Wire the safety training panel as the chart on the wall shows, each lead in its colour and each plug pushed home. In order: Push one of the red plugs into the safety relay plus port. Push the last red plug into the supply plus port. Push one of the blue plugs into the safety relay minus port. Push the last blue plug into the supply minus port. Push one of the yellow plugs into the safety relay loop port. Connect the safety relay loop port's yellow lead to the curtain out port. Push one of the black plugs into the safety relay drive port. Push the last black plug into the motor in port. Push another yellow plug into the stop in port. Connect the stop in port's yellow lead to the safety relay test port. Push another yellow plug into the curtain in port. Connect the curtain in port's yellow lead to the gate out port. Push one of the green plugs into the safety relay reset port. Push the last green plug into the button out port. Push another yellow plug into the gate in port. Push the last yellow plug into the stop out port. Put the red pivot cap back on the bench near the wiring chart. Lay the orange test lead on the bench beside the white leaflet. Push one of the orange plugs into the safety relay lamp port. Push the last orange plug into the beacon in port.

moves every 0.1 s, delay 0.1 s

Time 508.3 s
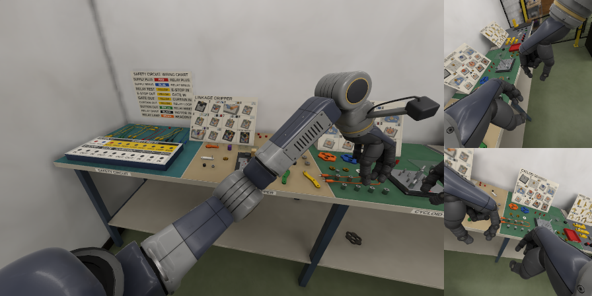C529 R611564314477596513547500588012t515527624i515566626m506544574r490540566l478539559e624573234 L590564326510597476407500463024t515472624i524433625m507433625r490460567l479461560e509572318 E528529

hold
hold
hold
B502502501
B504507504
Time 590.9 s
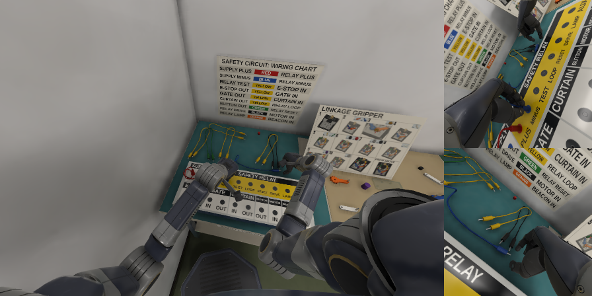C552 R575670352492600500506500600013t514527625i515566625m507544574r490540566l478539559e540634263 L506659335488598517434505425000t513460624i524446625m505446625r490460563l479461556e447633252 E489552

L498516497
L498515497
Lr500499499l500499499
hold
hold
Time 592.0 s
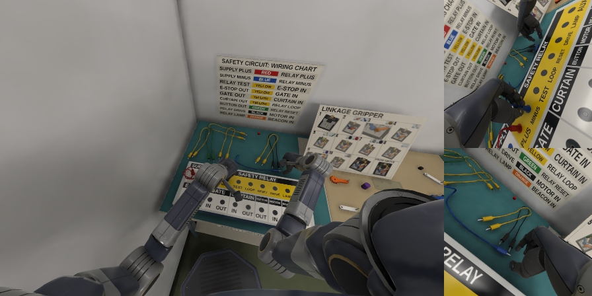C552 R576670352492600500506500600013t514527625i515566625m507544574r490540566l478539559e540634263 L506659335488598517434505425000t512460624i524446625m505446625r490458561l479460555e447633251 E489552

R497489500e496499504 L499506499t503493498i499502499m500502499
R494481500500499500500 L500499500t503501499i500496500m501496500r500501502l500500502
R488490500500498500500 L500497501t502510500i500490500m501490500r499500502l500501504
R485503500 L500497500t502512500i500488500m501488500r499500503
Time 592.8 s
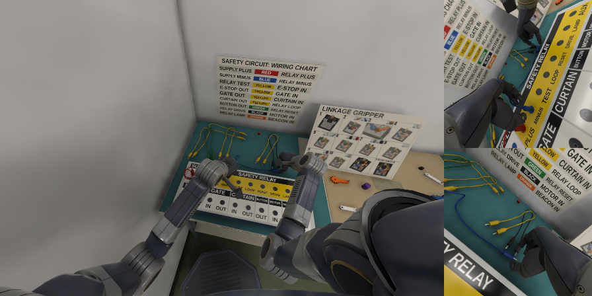C552 R570669352492600500504500600013t514527625i515566625m507544574r490540566l478539559e540634259 L506652335487598515434503425025t515473624i524433625m507434625r490459565l478461559e447632254 E489552

L499475501497496494500r500501501
L500482503494494490500
L502485506493493488500
L504487509493492487500
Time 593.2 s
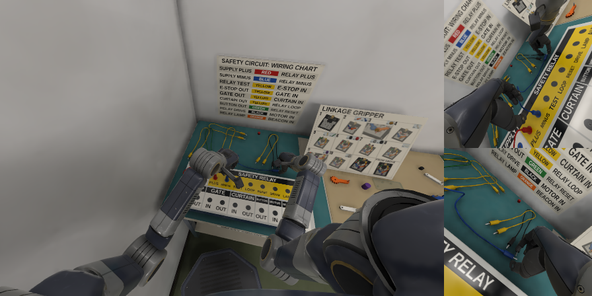C552 R570670351492600500504500600013t514527625i515566625m507544574r490540566l478539559e540634258 L506644336497600508440505420025t515473624i524433625m507434625r490460566l478461560e448631258 E489552

L507488513493492487500
L509488516493493487500
L511487518494493487500
L512487519494492487500
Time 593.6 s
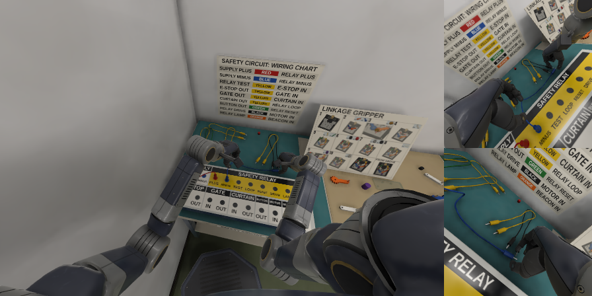C552 R570670351492600500504500600013t514527625i515566625m507544574r490540566l478539559e540634258 L511639342516599498451507413025t515473624i524433625m507434625r490460566l478461560e450628264 E489552

L512488519494492487500
L512489519494492487500
L511490518493492487500
L510491516493492487500
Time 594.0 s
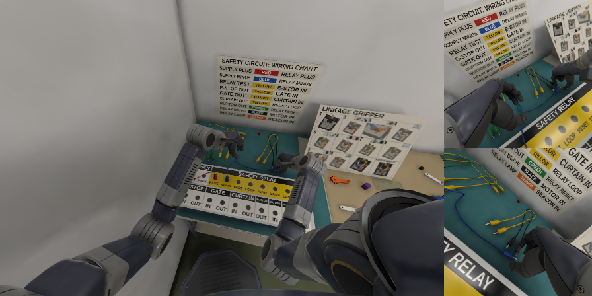C552 R570670351492600500504500600013t514527625i515566625m507544574r490540566l478539559e540634258 L518633352539592490464505407025t515473624i524433625m507434625r490460566l478461560e454623272 E489552

L507494513494492487500
L505497510494492487500
L502499506494492487500
L500500502494493488500
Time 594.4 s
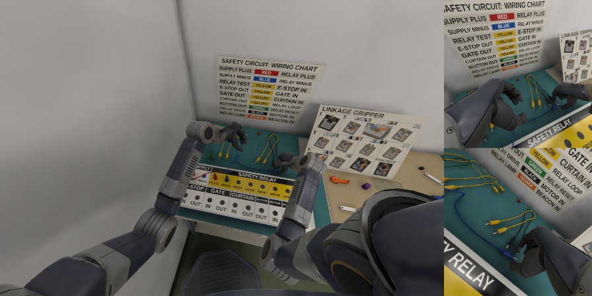C552 R570670351492600500504500600013t514527625i515566625m507544574r490540566l478539559e540634258 L521631356555582487475502403025t515473624i524433625m507434625r490460566l478461560e455622273 E489552

L499501500496496493500
hold
hold
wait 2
R499499498
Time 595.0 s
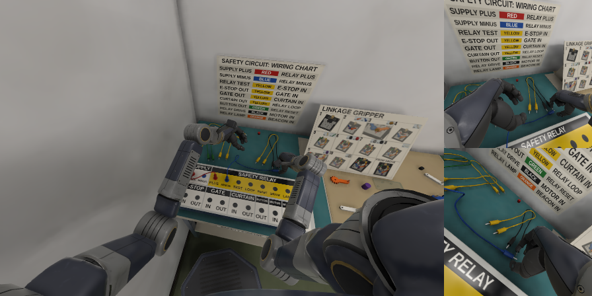C552 R570670351492600500504500600013t514527625i515566625m507544574r490540566l478539559e540634258 L522631357563577487480499402025t515473624i524433625m507434625r490460566l478461560e455623272 E489552

hold
R499499498
hold
hold
R498506499
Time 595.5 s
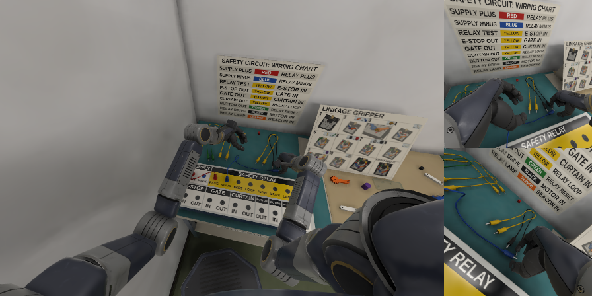C552 R570670351492600500504500600013t514527625i515566625m507544574r490540566l478539559e541634258 L522631357563577487480499402025t515473624i524433625m507434625r490460566l478461560e455623272 E489552

R497512499
R498512499
R499509499t501506500i500496500
R499505499i500495500
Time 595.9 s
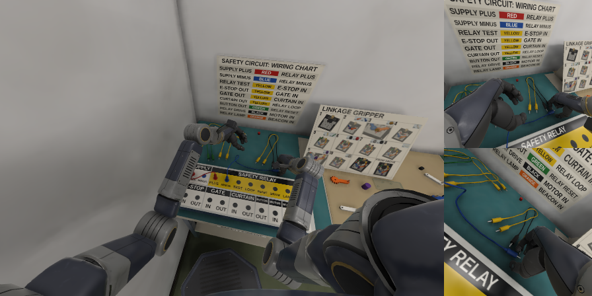C552 R569674351492600500504500600013t514527625i515566625m507544574r490540566l478539559e541634256 L522631357563577487480499402025t515473624i524433625m507434625r490460566l478461560e455623272 E489552

Rt500507499i500495500
Rt501508499i501495500
R499504500t501508499i501495500
Ri501495500 L500500500
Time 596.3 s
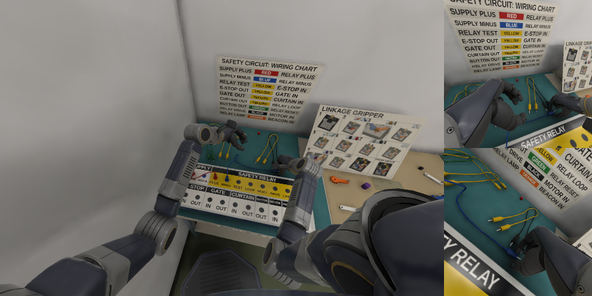C552 R569674352492600500504500600007t514531625i516561626m507544574r490540566l478539559e542635257 L522631358563577487480499402025t515473624i524433625m507434625r490460566l478461560e455623273 E489552

Rt500506500i500495500
Rt500505499i500496499
Rt501509497i501493497m500500498r500500498l501500498
Rt501510496i501492496m500500497r500500497
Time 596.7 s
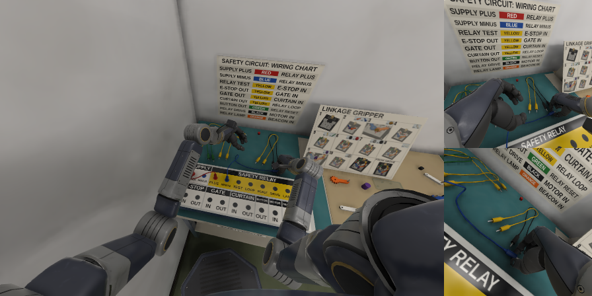C552 R569674352492600501504500600002t514533625i516558626m507544574r490540566l478539559e542635257 L522631357563577487480499402025t515473624i524433625m507434625r490460566l478461560e455623272 E489552

Rt502512497i502490497m500500497l501500497
Rt501512497m500500497r500500497
R500502499m500500497r500500497l501500498
R499496499m500500497l500500498
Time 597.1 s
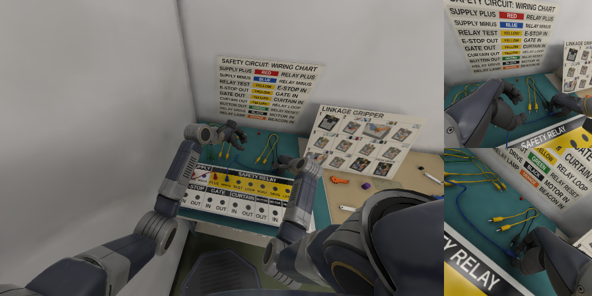C552 R569674351492600500504500600001t515534625i516557626m507544570r490540562l479540556e542635257 L522631357563577487480499402025t515473624i524433625m507434625r490460566l478461560e455623272 E489552

R498488500500501502500m500500497r500500497l500500498
R496476500501502506500
R493469500502502511500t502511497m500500497r500501497l500501498
R487468501502503514500
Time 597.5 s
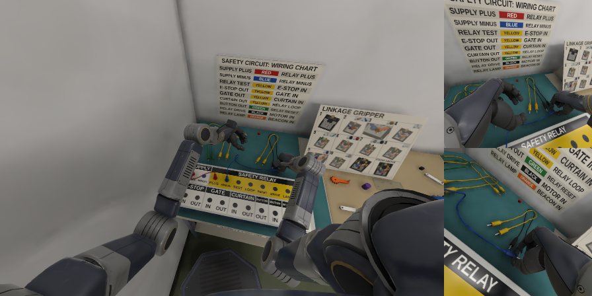C552 R568667351485599501506500600001t514535625i516557626m507544567r490540559l479540554e540634259 L522631357563577487480499402025t515473624i524433625m507434625r490460566l478461560e455623272 E489552

R481469504502504515500m500500497r500501498l500501498
R476473505502504516500e490497513
R472477506502503516500e491497509
R468481507502503516500t503510497m500501499r500501499l500501499
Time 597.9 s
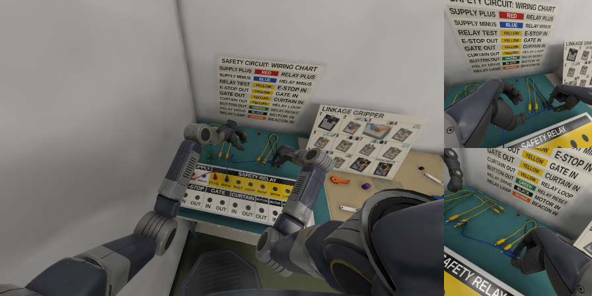C552 R560656353465594505511499599001t514535625i517557626m507544564r490541557l478541552e537633263 L522631357563577487480499402025t515473624i524433625m507434625r490460566l478461560e455623272 E489552

R465486507502504515500
R464490507502504515500
R464494507502503515500r499502499
R468497506501502513500
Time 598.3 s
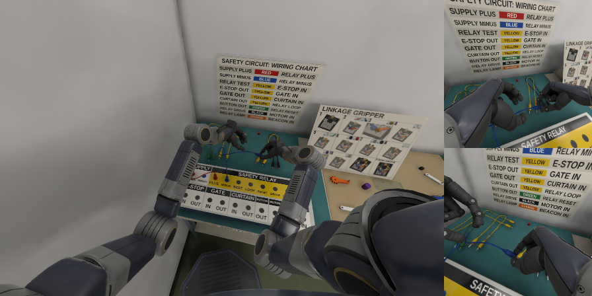C552 R544649357445583510517499599001t515535625i517557626m507545563r490542556l478542551e536633261 L522631357563577487480499402025t515473624i524433625m507434625r490460566l478461560e455623272 E489552

R474500505501502510500
R485500503
hold
hold
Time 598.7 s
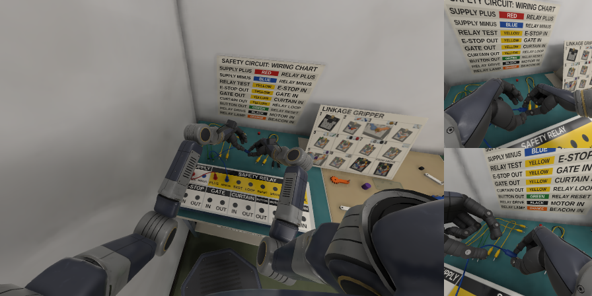C552 R533648360434574513520500598001t515535625i517557626m507545563r490543556l478542551e537634257 L522631357563577487480499402025t515473624i524433625m507434625r490460566l478461560e455623272 E489552

hold
hold
hold
hold
L500505505500500498500
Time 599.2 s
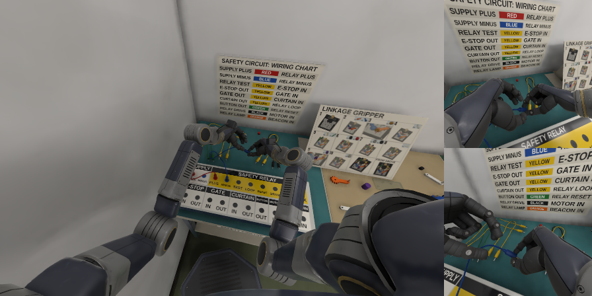C552 R533648360434574513520500598001t515535625i517557626m507545563r490543556l478542551e537634257 L522631357563577487480499402025t515473624i524433625m507434625r490460566l478461560e455623272 E489552

L500512511500501497500
L500515510500501497500
R499499499500500501500 L501516506500500498500
L503518501
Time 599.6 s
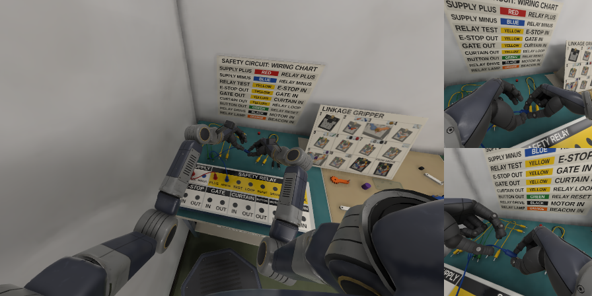C552 R533648360434574513520500598001t515535625i517557626m507545563r490543556l478542551e537634257 L522636361565574486479500402025t515473624i524433625m507434625r490460566l478461560e455622273 E489552

L505518498
L506515497
L506512497t500496500i500504500m500504500
L504508498t500495500m500505500
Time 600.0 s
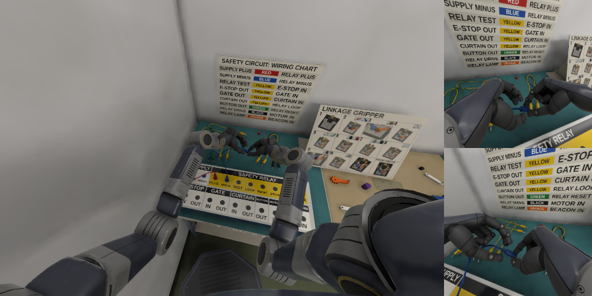C552 R532648360433573513520500598001t515535625i517557626m507545563r490543556l478542551e537634257 L524643361566574486479500402025t515473624i524433625m507434625r490460566l478461560e456623272 E489552

L502504498i500504500
Lt500496500i500505500m500505500
Lt500496500m500505500
Lt500496500i500505500m500505500
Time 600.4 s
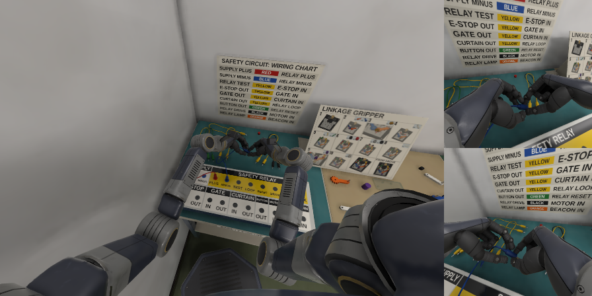C552 R532648360433573513520501598001t515535625i517557626m507545563r490543556l478542551e537634257 L526646361566574486479500402014t515468624i524438625m507439625r490460566l478461560e456623271 E489552

L500499499t500496500i500505500m500505500
Lt500498500i500505500m500505500
Lt500501500i499500500m500505500
Lt500495499i499503499m500502499
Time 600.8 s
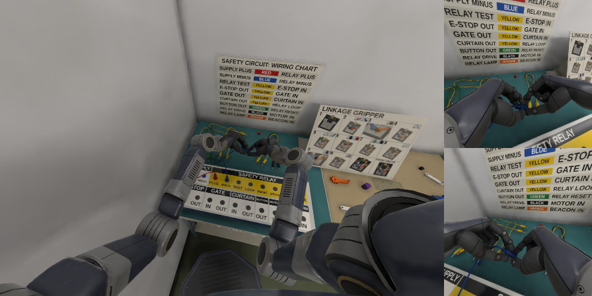C552 R532648360433573513520501598001t515535625i517557626m507545563r490543556l478542551e537634257 L526646361566574486479500402007t515466625i524443626m507445626r490460566l478461560e456623271 E489552

Lt501487496i499507497m499504497r500500498l501500498
Lt501484495i499508497m499505496r500500497
Lm499505497l501499497
Rt502509498i501491497 Li498507498r500500497
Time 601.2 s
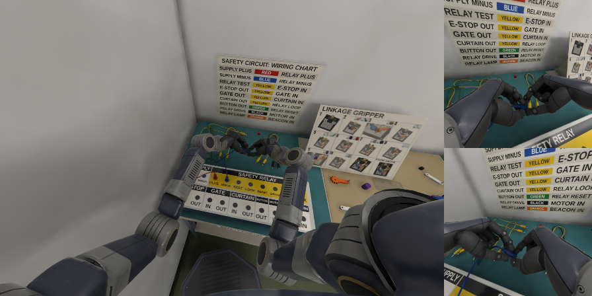C552 R532648360433573513520501598002t515535625i517557626m507545563r490543556l478542551e537634257 L526646361566574486479500402004t515464624i524444625m506447624r490460564l479461558e456623271 E489552

Rt501504499i500496499 Lt502487496r500500497l501500498
Rt500499500i500501500 Ll500500498
Rt500498500i500502500 Lr500500497l500500498
Rt500497500i500503500
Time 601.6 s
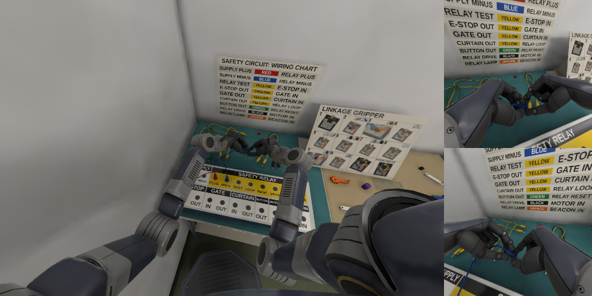C552 R532648360433573513520501598003t515534625i516558626m507545563r490543556l478542551e537634257 L526646361566574486479500402003t515463624i524443626m506448624r490460561l479460555e456623271 E489552

Rt500496500i500504500 Lr500499497l500499498
Rt500495499i499507499m500498503r500498504l501498502
Rm500499504l501498503
Ri499503500m500499508r500498507l501498506 Lr500499498l500499498
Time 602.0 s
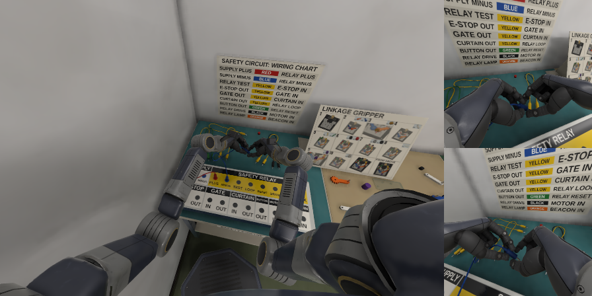C552 R532648360433573513520501598010t515529625i516564626m507544564r490542558l478541552e537634257 L526646361566574486479500402003t515462624i524442626m506448624r490459558l478459553e456623271 E489552

Rm499501505r500500504
Rm499500503r500500504
R502497498m500500502l500500502 Lr499498499
R504494498m500500502r500500502l500500502
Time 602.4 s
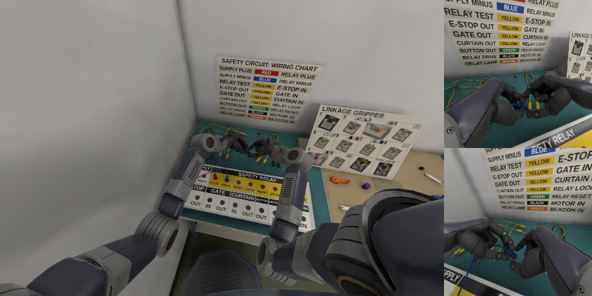C552 R532648360433573513520501598013t515527624i515566626m506544570r490541563l479539557e537634257 L526646361566574486479500402003t515462624i524442626m506448624r490458556l478458551e456623271 E489552

R508490497m500500502r500500502 L494495497500499504500
R512486496500501499500m500500502 L486490495501498509500
R509489496499506499500m500500502r500499501 L478489491501497513500t502488496i498509497
R503495497497513499500m500500502e504502488 L472490487501495516500t502486495i498510496m500505498
